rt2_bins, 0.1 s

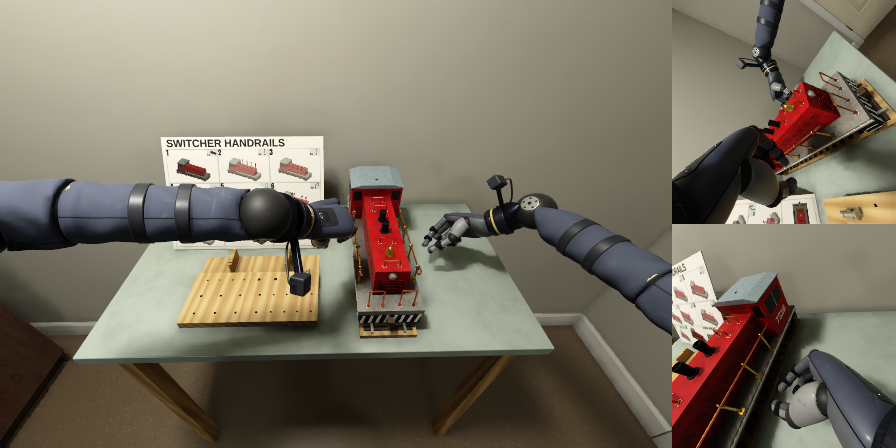R 615 -240 887, -30 75 -59, 95 14 -29, 4, tips 15 32 125, 16 60 125, 6 43 74, -10 40 66, -21 39 59. L 549 -4 968, 49 6 -87, -30 95 -11, 9, tips 15 -30 125, 15 -64 126, 7 -44 74, -10 -40 66, -22 -39 59. Base. Camera 135 -2 1373, 76 -2 -65, -2 -100 0

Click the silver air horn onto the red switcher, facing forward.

0 128 128 128 128 128 128 243 128 128 128 128 128 128 128 128 128 128 128 128 128 128 128 130 136 119 130 122 120 232 128 128 128 128 128 128 128 128 128 128 128 128 128 128 128 128 128 128
